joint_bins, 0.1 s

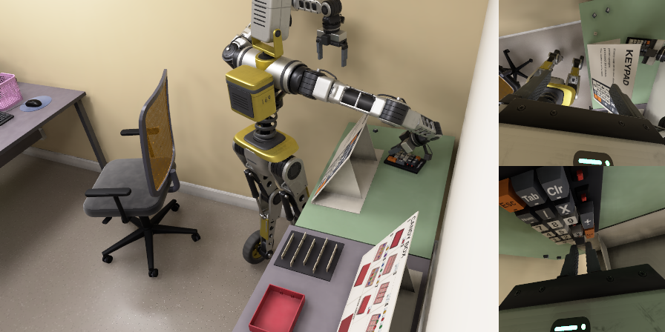R joints 58 75 -97 72 -39 71 -127, 330 -398 52, -11 70 -71, -99 -15 0, 15. L joints 125 -9 -82 86 125 -94 99, 260 -131 422, 0 0 -100, 0 -100 0, 110. Torso joints 477. Base. Camera -1010 -1199 1197, 47 64 -61, 74 -66 -12

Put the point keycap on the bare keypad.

127 127 128 127 128 128 127 28 128 128 128 128 128 128 128 255 128 128 128 128
